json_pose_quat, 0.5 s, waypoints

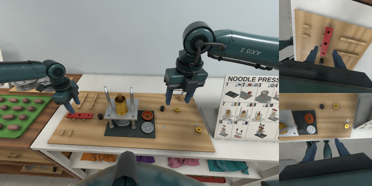R 383 -168 241, -1 -1 -100, 4 -100 1, 60. L 509 276 105, -1 0 -100, 99 -14 -1, 48. Base. Camera 112 -7 539, 73 -7 -68, -9 -100 0
{"right": {"position": [0.383, -0.168, 0.241], "rotation": [0.003, 1.000, 0.019, -0.005], "gripper": 0.060}, "left": {"position": [0.509, 0.276, 0.105], "rotation": [0.001, -0.756, -0.654, 0.003], "gripper": 0.048}, "base": [0.000, 0.000, 0.000]}

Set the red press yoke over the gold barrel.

{"right": {"position": [0.383, -0.169, 0.241]}, "left": {"position": [0.509, 0.277, 0.037], "rotation": [0.001, -0.753, -0.658, 0.002]}}
